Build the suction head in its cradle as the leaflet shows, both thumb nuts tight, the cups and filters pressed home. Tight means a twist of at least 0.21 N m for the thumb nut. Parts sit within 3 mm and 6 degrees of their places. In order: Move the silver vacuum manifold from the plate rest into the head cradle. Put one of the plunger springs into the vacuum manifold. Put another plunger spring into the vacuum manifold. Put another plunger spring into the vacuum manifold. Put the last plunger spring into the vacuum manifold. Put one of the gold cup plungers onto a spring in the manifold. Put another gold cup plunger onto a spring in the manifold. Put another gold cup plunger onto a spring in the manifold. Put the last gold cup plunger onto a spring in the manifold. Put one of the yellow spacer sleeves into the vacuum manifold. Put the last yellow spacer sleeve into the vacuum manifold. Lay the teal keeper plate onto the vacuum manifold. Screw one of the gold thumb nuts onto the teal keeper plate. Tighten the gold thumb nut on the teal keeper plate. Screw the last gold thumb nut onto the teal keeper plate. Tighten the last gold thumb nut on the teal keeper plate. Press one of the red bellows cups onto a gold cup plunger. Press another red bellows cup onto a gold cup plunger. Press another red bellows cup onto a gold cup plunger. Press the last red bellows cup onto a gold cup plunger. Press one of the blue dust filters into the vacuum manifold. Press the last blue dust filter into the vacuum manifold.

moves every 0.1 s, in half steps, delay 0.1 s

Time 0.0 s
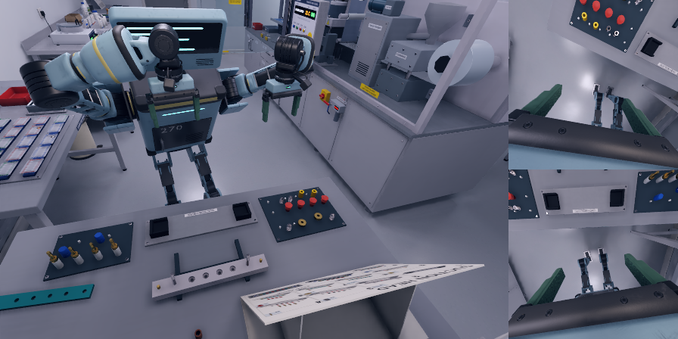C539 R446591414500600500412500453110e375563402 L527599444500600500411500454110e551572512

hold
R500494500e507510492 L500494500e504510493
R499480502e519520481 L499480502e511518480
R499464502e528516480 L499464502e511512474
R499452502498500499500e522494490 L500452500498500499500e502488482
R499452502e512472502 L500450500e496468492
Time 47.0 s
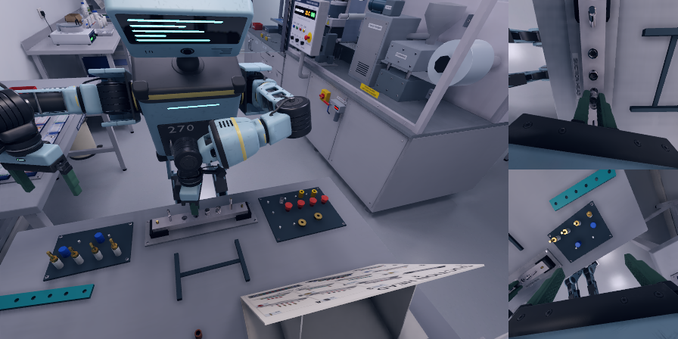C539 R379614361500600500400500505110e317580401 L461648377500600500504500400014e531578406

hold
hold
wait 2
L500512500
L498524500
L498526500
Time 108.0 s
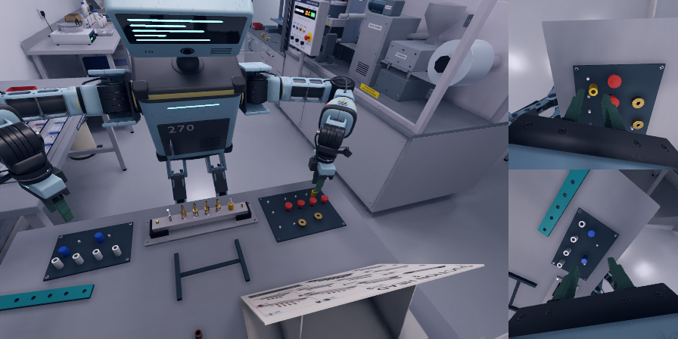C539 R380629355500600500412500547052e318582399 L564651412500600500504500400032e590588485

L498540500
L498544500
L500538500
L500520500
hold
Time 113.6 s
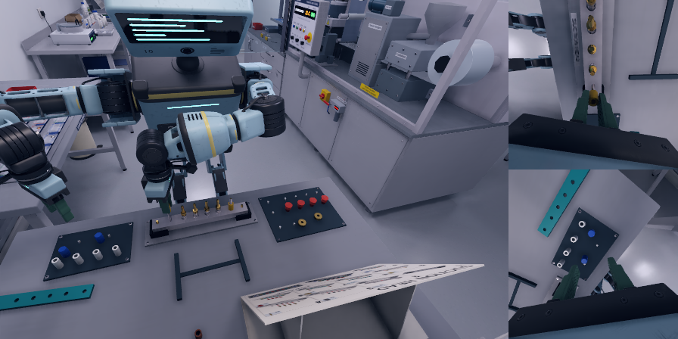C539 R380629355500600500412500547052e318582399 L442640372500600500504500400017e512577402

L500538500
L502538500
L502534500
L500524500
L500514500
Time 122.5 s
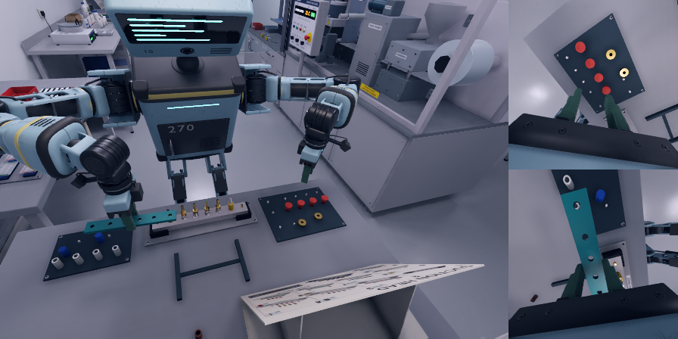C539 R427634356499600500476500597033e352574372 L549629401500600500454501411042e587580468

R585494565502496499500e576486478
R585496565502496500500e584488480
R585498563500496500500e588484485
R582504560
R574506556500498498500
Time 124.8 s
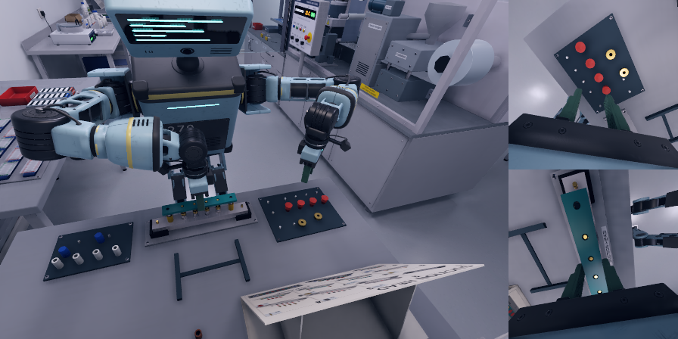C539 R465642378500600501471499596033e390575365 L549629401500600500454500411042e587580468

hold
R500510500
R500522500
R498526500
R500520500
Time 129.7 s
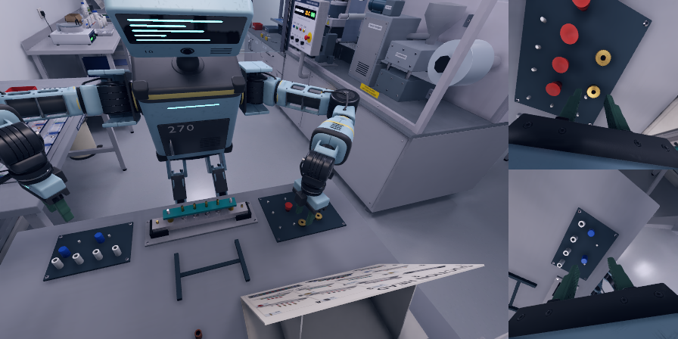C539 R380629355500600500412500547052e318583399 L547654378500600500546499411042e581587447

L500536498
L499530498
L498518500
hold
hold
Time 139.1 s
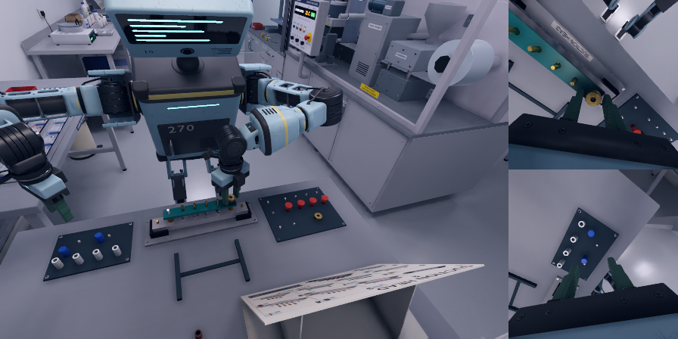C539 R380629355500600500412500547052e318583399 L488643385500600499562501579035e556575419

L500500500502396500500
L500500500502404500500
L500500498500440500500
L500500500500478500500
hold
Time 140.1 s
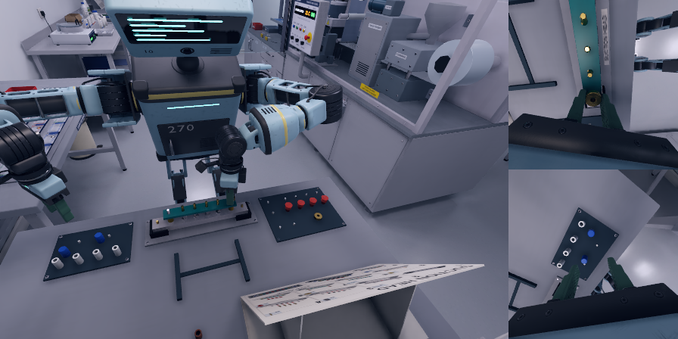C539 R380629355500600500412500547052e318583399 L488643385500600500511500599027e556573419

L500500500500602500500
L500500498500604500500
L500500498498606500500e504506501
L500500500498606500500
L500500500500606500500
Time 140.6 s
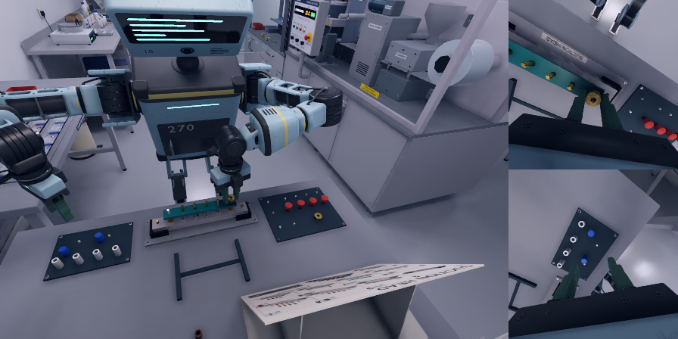C539 R380629355500600500412500547052e318582399 L488643385500600500589500546027e556576419

L500500500500606502500e500504500
L500500500500604502500
L500500500500604500500
L500500500500606500500
L500500500500606502500
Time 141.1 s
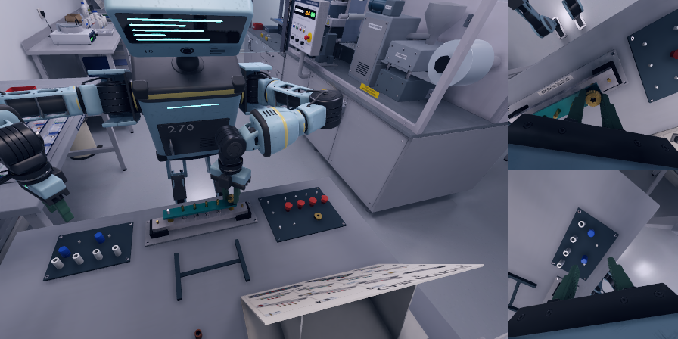C539 R380630355500600500412500547052e318582399 L488643385500600500587500450026e557578419

L500500500500604502500e500504500
L500500500500604500500
L500500500500606500500
L500500500500606500500
L500500500500604500500e502504500
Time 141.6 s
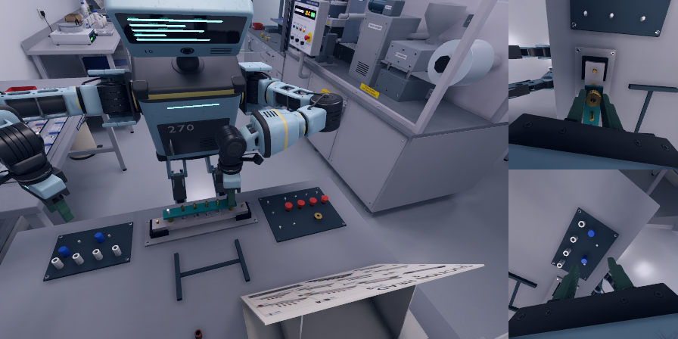C539 R380629355500600500412500547052e318583399 L488643385500600500504500400026e557580419

L500500500500606500500
L500500500500606500500
L500500500500606500500
L500500500500606500500e500502500
L500500500500606500500
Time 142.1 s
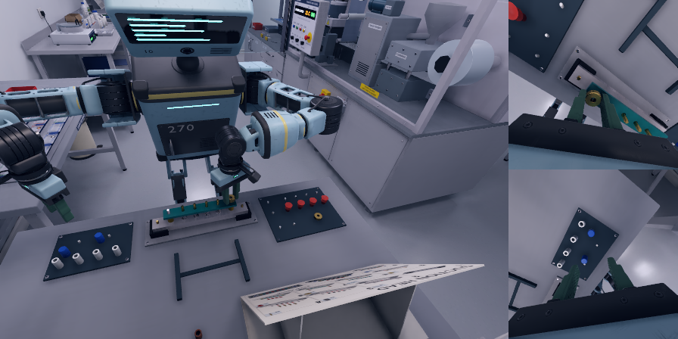C539 R380629355500600500412500547052e318583399 L488643385500600499418500443026e557582419

L500500500500604500500
L500500500500604500500e502502500
L500500500500606500500
L500500500500606500500
L500500500500604500500
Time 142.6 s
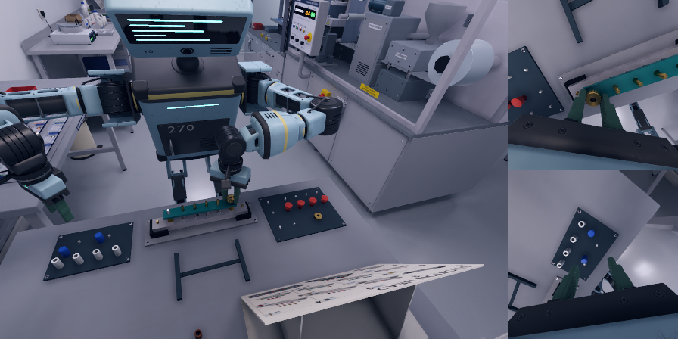C539 R380630355500600500412500547052e318583399 L488643385500600499408500539026e557583419

L500500500500598500500e500500500
L500500500500562500500
hold
hold
hold
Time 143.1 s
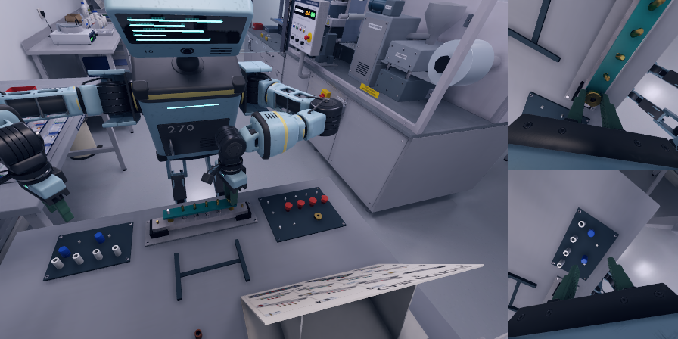C539 R380629355500600500412500547052e318583399 L488643385500600499444501583026e557583419

L500500500500482500510
L500500500500460500509
L500500500500432500500
L500500500500408500500
L500500500500398500500e498494500
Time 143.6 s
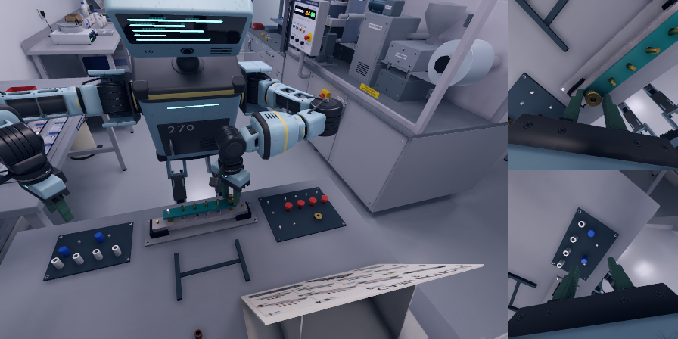C539 R380629355500600500412500547052e318583399 L488643385500600499416501555035e557584419

L500500500500394500500
L500500500500394500500
L500502500500394500500e498492500
L500500500500394500500
L500500502500394500500
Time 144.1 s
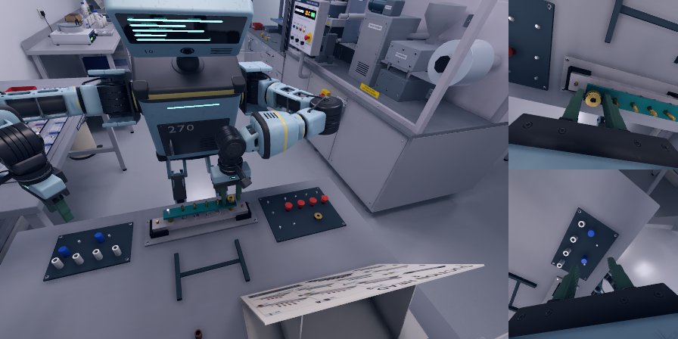C539 R380630355500600500412500547052e318583399 L488643385501600499409500459035e557582419

L500500502500394500500e503492503
L500500500500394500500
L500500498500394500500
L500500500500396500500
L500500500500396500500e503490503
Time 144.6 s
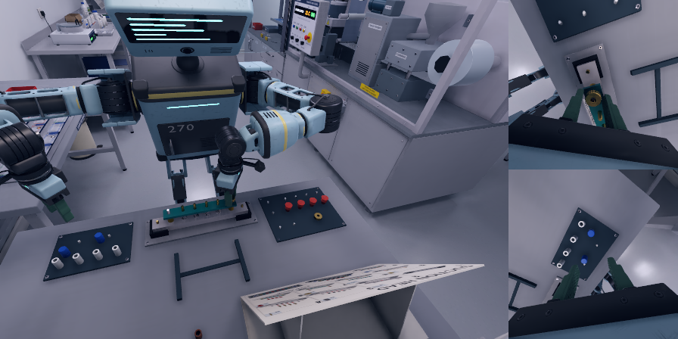C539 R380630355500600500412500547052e318582399 L488643385500600500486500401035e557581419

L500500500500394500500
L500500500500394500500
L500500500500396500500
L500500500500396500500e501488502
L500500500500394500500
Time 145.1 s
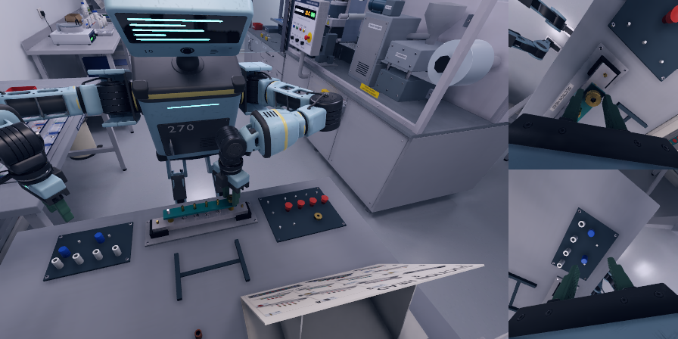C539 R380629355500600500412500547052e318582399 L488643385500600500576500435035e557579419

L500498500500394500500
L500500500500396500500
L500500500500396500500e496492499
L500500500500394500500
L500500500500394500500
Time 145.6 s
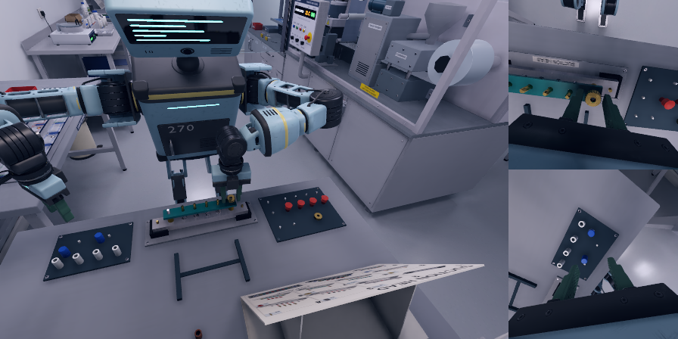C539 R380630355500600500412500547052e318583399 L488643385499600499596501529035e557577419

L500500500500394500500e498484501
L500500500502396500500
L500498500502396500500
L500500500500394498500
L500500500500402498500
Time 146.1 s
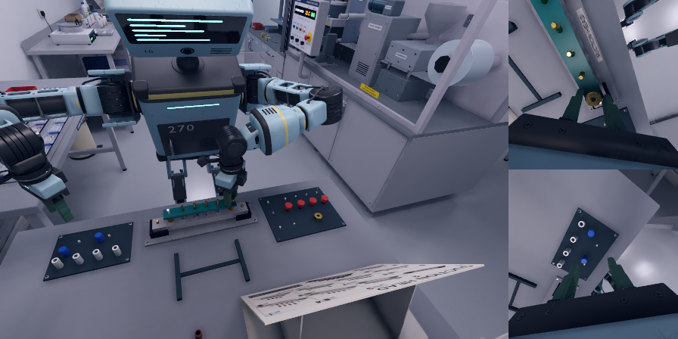C539 R380630355500600500412500547052e318583399 L488643385500600500527501596035e556574420

L500500500500440500500
L500500500500478500500
hold
hold
L500500500500520500464
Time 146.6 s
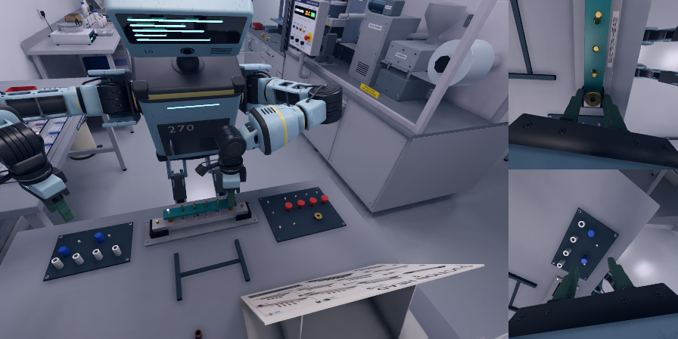C539 R380629355500600500412500547052e318583399 L488643385500600500489501599035e556573419

L500500500500542500500e500500500
L500500500500568502500
L500500500500592502500
L500500500500604500500e504504501
L500500500500606500500
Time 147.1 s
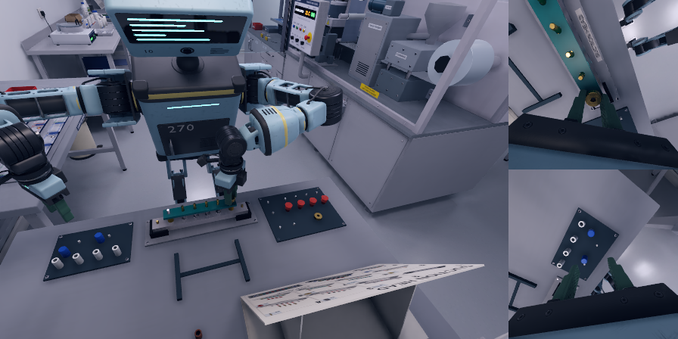C539 R380630355500600500412500547052e318582399 L488643385500600500547501588026e556575419

L500500500500606500500
L500500500500606500500
L500500500500604500500
L500500500500606500500e502504500
L500500500500606500500
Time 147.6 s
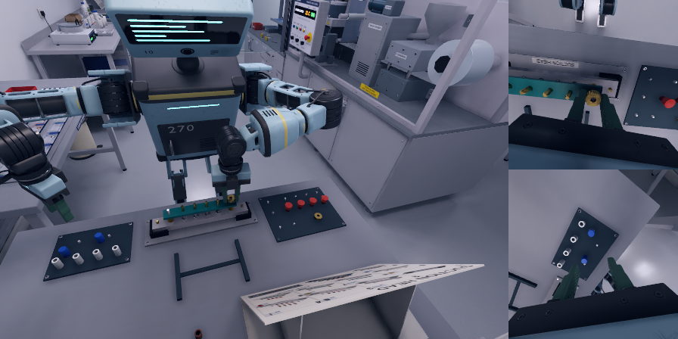C539 R380629355500600500412500547052e318583399 L488643385500600500600500508026e557577419

L500500500500604500500
L500500500500604502500
L500500500500606502500e500504500
L500500500500606500500
L500500500500604500500
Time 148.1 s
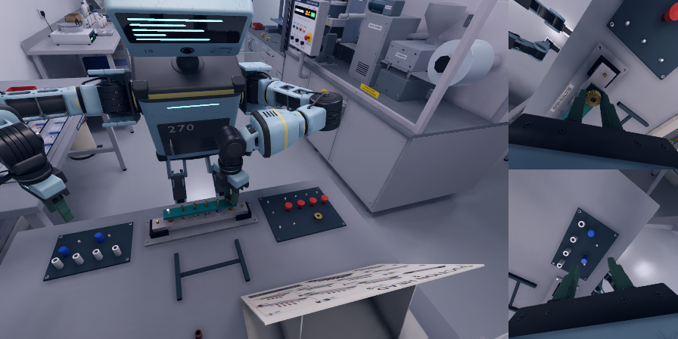C539 R380630355500600500412500547052e318582399 L488643385500600500560500420026e557579419

L500500500500606502500
L500500500500606502500e500504500
L500500500500606500500
L500500500500606500500
L500500500500606500500
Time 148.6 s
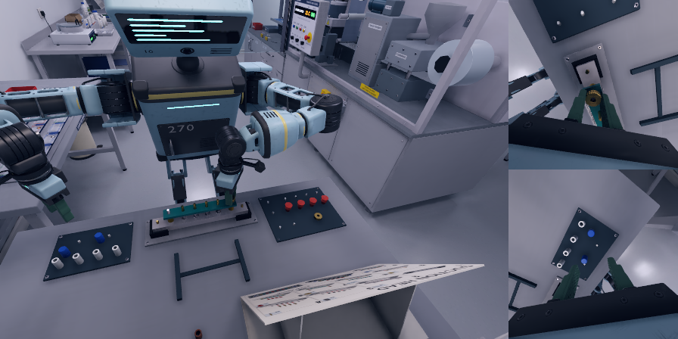C539 R380629355500600500412500547052e318583399 L488643385500600500464500407026e557581419

L500500500500606500500e500502500
L500500500500606500500
L500500500500606500500
L500500500500604500500
L500500500500606500500e500500500
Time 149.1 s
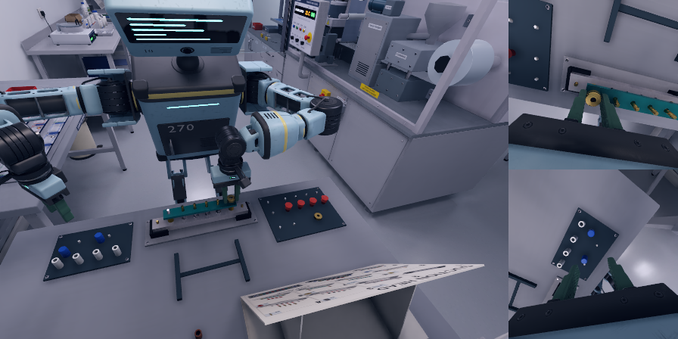C539 R380630355500600500412500547052e318582399 L488643385500600500402500480026e557583419

L500500500500606500500
L500502500500606500500
L500502500500604500500
L500502500500598500500e502500500
L500500500500562500500
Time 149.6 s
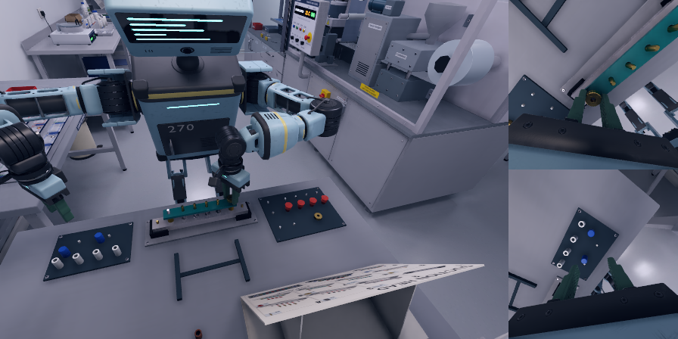C539 R380629355500600500412500547052e318582399 L488643385500600499430501571026e557584419

hold
hold
L500500500500500500500
hold
L500500500500498500510
L500500500500482500509
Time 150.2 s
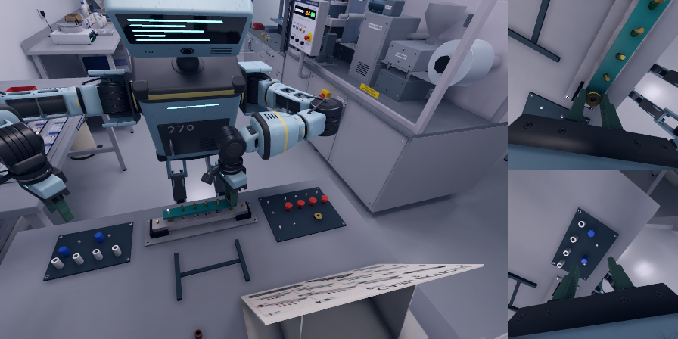C539 R380629355500600500412500547052e318583399 L488643385500600499444501583029e557583419

L500500500500462500500
L500500500500432500500
L500500500500408500500
L500500500500398500500e498494500
L500500500500394500500
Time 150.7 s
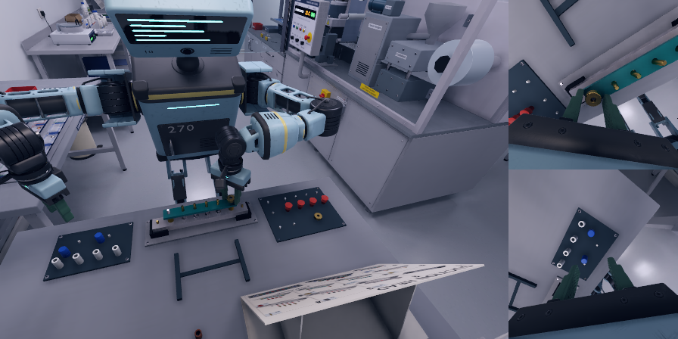C539 R380629355500600500412500547052e318583399 L488644385500600499408500538035e557584419

L500500500500394500500
L500502500500394500500e498494500
L500500500500394500500
L500498500500394500500
L500500500500394500500e503492503
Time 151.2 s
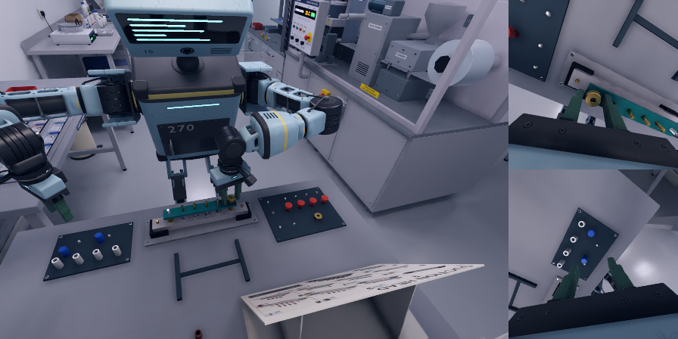C539 R380629355500600500412500547052e318583399 L488643385500600500419500442035e557582419

L500500500500396500500
L500500500500396500500
L500502500500396500500
L500500500500394500500e503490503
L500500500500394500500
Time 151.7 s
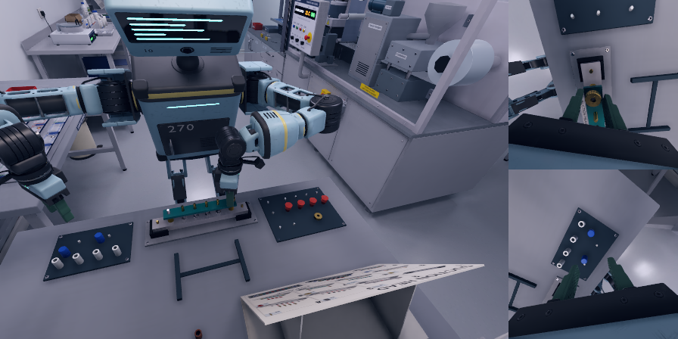C539 R380630355500600500412500547052e318582399 L488644385500600500505500400035e557581419

L500500500500396500500
L500500500500396500500
L500500500500394500500e498492500
L500500500500394500500
L500500500500394500500
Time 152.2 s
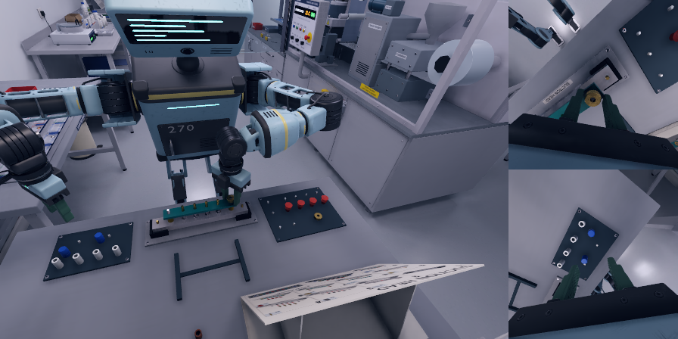C539 R380630355500600500412500547052e318583399 L488644385500600500587500451035e557579419

L500498500500396500500e498486501
L500500500500396500500
L500500500500394498500
L500502500502394499500
L500498500500396500500
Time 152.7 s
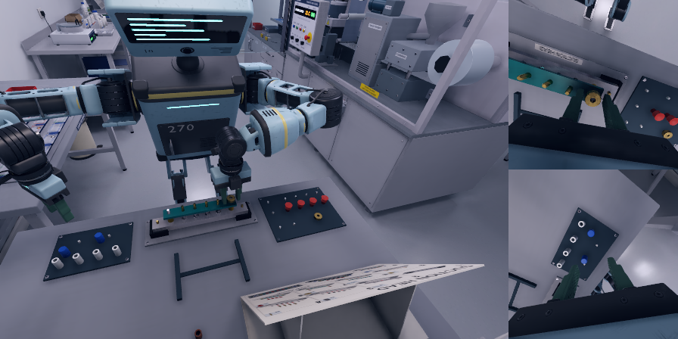C539 R380630355500600500412500547052e318582399 L488644386500600500588500548035e557577419

L500500500500394500500e498484501
L500500500500394500500
L500500500500396500500
L500500500500402500500
L500498500500440500500
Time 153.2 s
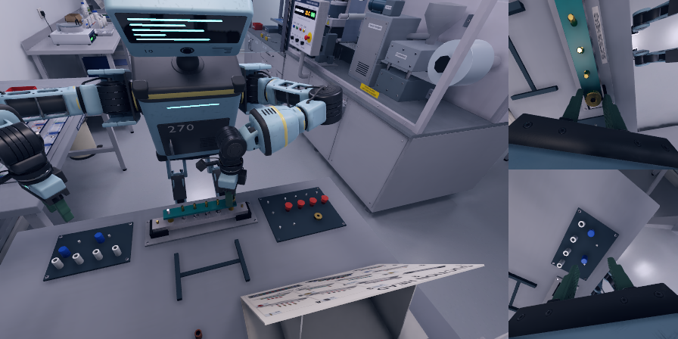C539 R380629355500600500412500547052e318582399 L488644385500600499508501600035e556574419

L500500500500480500500
L500500500
hold
L500500500500502500465
L500500500500518500500
